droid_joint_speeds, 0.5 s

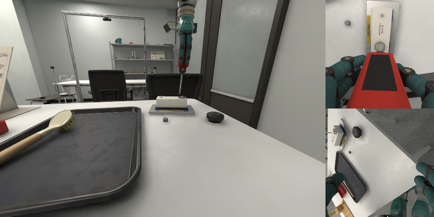R joints 135 116 -98 124 -50 58 -41, 437 -258 963, 23 60 -77, -27 -72 -64, 109, tips 0 -64 145, 12 63 146, -12 62 147. L joints 131 30 -79 18 -84 104 36, 686 154 960, -4 1 -100, 95 32 -3, 36, tips 0 27 144, 12 -26 146, -12 -26 147. Torso joints 354. Base. Head 22 17. Camera 178 35 920, 88 36 -30, 38 -93 0

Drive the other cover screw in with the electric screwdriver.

[0.00, 0.00, 0.00, 0.00, 0.00, 0.00, 0.00, 0.13, 0.000, 0.000, 0.000, 0.000, 0.000, 0.000, 0.000, 0.000, 0.000, 0.01, -0.06, -0.01, -0.11, -0.01, 0.00, -0.05, 0.84, 0.000, 0.000, 0.000, 0.000, 0.000, 0.000, 0.000, 0.000, 0.000, 0.000, 0.000, 0.000, 0.000, 0.00, 0.00]
